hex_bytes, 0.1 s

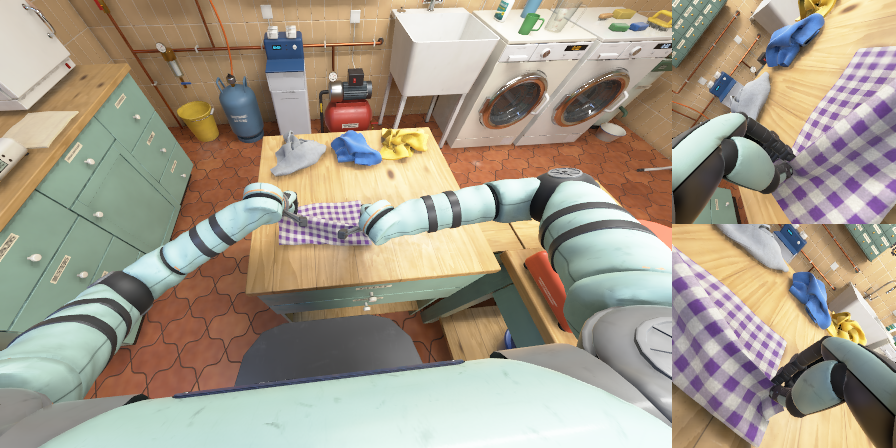R 84 552 336, 0 100 0, 4 0 100, 0, tips 13 38 102, 17 48 105, 3 43 103. L -121 538 367, 0 100 0, -11 0 -99, 0, tips 8 -41 100, 18 -43 104, 3 -49 106. Base. Head -6 54. Camera 1425, 1 85 53, 100 -1 0

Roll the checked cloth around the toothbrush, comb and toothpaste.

800800800800800800FFF800800800800800800800800800800800800800800800FFF800800800800800800800800800800800800800800
